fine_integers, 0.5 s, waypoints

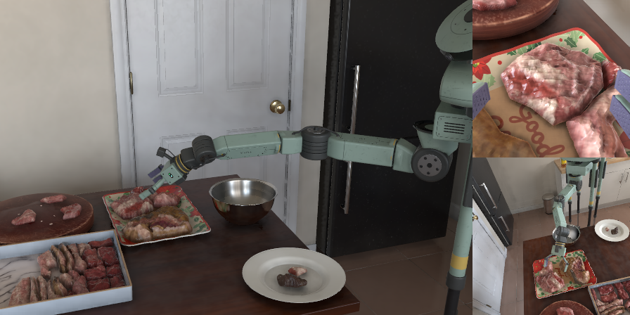R 1069 293 90, 78 19 -60, 29 -95 9, 118. Camera 78 1705 814, 40 -85 -34, -90 -43 1
106881,29324,8986,-27183,-4712,-13794,11848

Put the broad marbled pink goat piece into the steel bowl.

108512,29567,2132,-27469,-4646,-13345,11846
